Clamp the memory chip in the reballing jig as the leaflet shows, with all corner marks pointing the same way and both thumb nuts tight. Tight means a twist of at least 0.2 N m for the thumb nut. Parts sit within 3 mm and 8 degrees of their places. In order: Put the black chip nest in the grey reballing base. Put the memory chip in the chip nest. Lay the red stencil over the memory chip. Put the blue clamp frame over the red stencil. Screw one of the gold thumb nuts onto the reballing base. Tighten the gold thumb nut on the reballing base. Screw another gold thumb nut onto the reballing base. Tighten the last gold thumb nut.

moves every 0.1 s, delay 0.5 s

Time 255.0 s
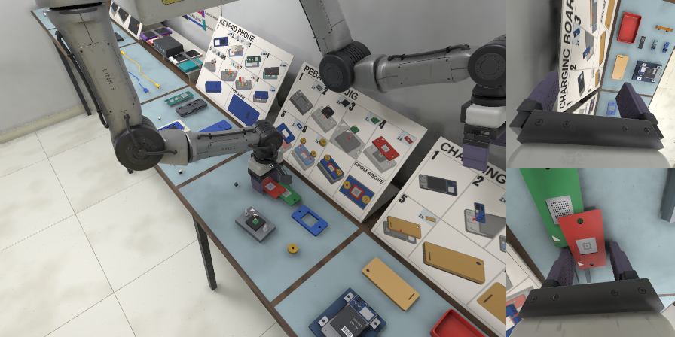C547 R507681406503600496427499432058e434611376 L612603357523593471421500438094e555596429

hold
R500500500500499500506
R500500500500499500506
R500500499500500500506
R500500500500500500506
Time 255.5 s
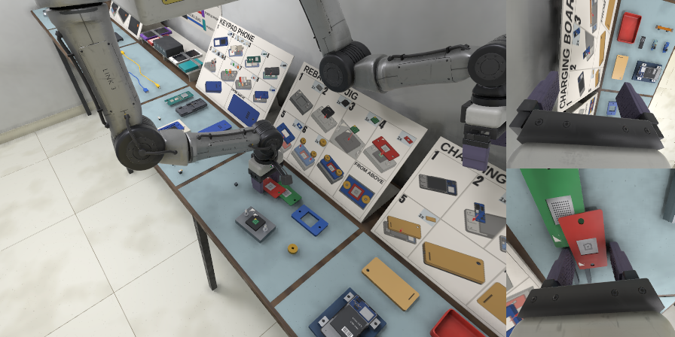C547 R507681406503600496427500432054e434611376 L612603357523593471421500438094e555596429

R500500500500500500506
R500500500500500500506
R500500500
hold
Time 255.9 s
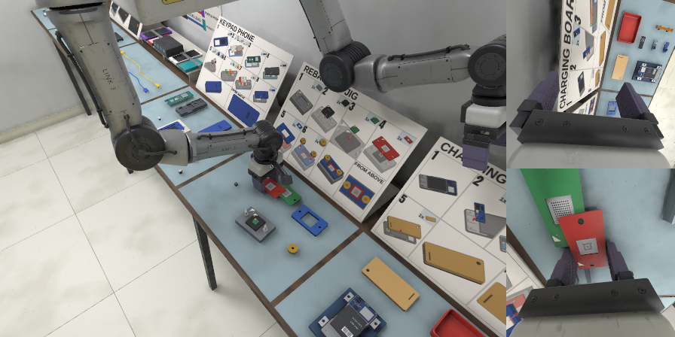C547 R507681406503600497427500431048e434611375 L612603357523593471421500438094e555596429

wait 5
R500497500
R501494500
R500488498
R499484496
R497481493
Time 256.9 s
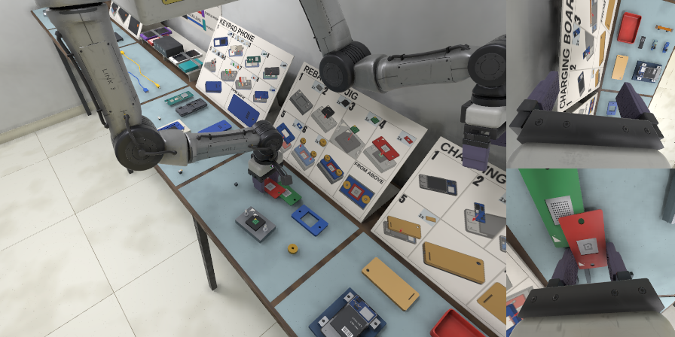C547 R507681406503600497427500431047e434611376 L612603357523593471421500438094e555596429

R495481489500499501500e494497485
R494482482501498501500
R492485475501498501500
R489488469502498501500
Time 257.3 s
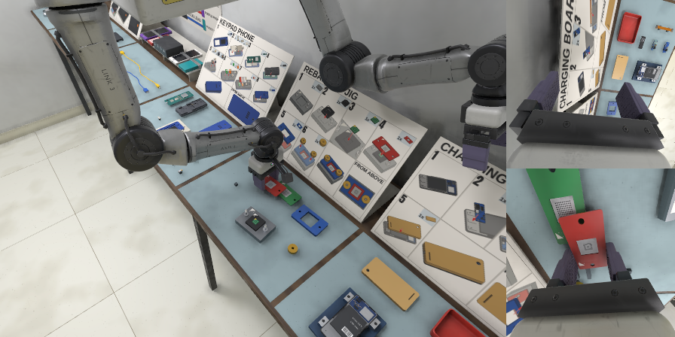C547 R507677405504600497427500431047e433611374 L612603357523593471421500438094e555596429

R487491466502498502500
R486496464501498502500
R487500464501498501500
R488503467
